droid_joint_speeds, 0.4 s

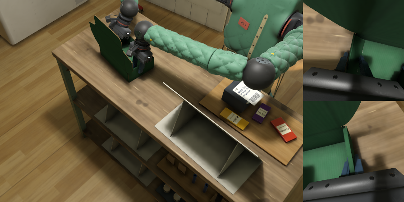R joints 126 76 -122 125 -111 68 -122, 703 -441 22, 55 -5 -83, -10 -100 0, 9. L joints 109 7 -99 93 97 -79 79, 730 -226 50, 20 -2 -98, -10 -100 0, 34. Torso joints 451. Camera 1406 543 1218, -41 -41 -81, -71 70 1

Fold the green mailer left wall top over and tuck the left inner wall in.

[0.00, 0.00, 0.00, -0.01, 0.01, 0.00, -0.01, 0.94, 0.17, 0.01, -0.27, 0.44, -0.90, 0.27, 0.65, 0.86, -0.003]
